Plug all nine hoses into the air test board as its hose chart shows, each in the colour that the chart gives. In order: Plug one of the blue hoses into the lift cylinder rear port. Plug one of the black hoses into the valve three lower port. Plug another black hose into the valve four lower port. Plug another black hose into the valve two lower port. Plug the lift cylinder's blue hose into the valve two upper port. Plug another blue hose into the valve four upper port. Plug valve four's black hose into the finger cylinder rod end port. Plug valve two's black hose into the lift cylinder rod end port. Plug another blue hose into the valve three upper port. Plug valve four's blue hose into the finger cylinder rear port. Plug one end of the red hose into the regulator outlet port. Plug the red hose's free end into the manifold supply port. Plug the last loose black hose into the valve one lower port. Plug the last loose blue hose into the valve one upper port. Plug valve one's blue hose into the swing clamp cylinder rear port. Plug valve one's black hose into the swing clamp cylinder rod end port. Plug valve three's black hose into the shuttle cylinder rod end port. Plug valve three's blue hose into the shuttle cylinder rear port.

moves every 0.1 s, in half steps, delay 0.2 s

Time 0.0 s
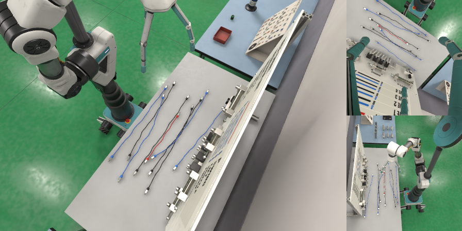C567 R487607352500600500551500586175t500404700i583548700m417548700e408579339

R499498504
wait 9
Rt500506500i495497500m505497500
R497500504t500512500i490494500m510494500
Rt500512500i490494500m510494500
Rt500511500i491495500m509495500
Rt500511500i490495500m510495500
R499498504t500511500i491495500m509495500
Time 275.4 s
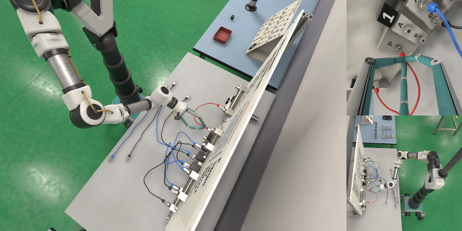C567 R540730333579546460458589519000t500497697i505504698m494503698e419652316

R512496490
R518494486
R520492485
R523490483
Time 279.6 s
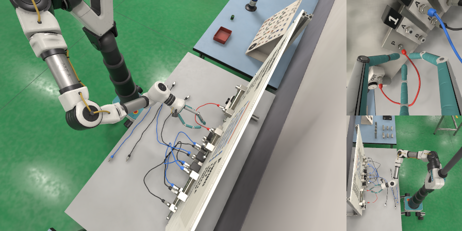C567 R535725336579548461456588519026t500481699i517510699m484510699e417650314

R407480582509488534500
R411490584511488538500
R421502588510486540500
R428514591512486542500
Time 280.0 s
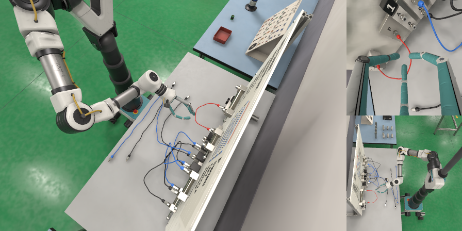C567 R521722348572562468441578520026t500481699i517510699m484510699e413645309

R434522594512486542500
R438526592512486544500
R440528590512486542500e545486512
R441530586512486542500
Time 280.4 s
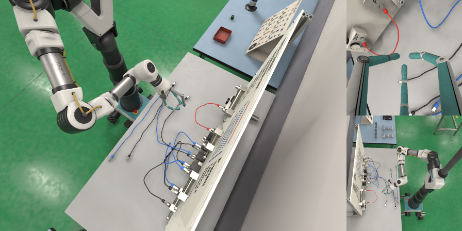C567 R508726363558579478424561520026t500481699i517510699m484510699e415642309

R442532583511488538500
R443534575509488536500
R444534569509490534500
R446536563510490532500
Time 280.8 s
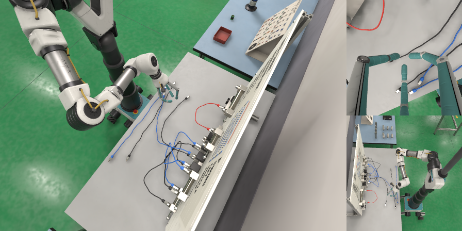C567 R497732378540591488411541517026t500481699i517510699m484510699e423641311

R449534561510490530500
R451534558508490527500
R458530551507492523500
R468522540506494517500
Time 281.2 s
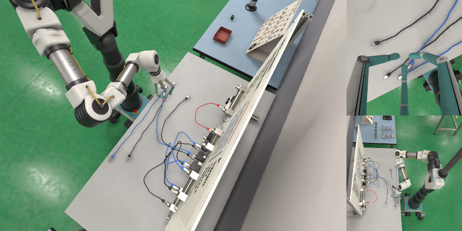C567 R487738388524597495404524513026t500481699i517510699m484510699e428642315

R478514527503496510500
R488506514501498506500
hold
hold
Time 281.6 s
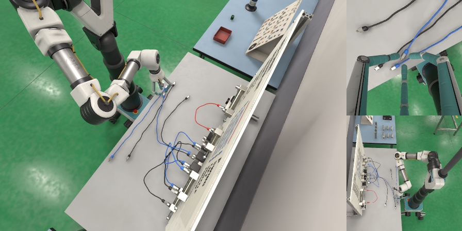C567 R482742395515599498402515510026t500481699i517510699m484510699e431644318

hold
R499506504500506500500
R501514504500512500500
R503528507500522500500
R505536507500530500500
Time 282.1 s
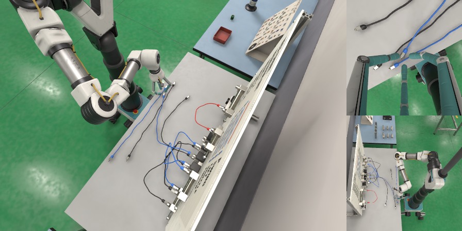C567 R481743395514599498402514511026t500481699i517510699m484510699e432645319

R505542505500532500500
R503540505500528500500
R502536502
R502532502
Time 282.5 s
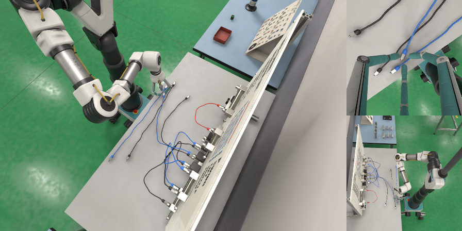C567 R482748395513599497404514525026t500481699i517510699m484510699e431650322

R499524504
R499518504
R499510504
R500508502t500502500i498499500m501499500
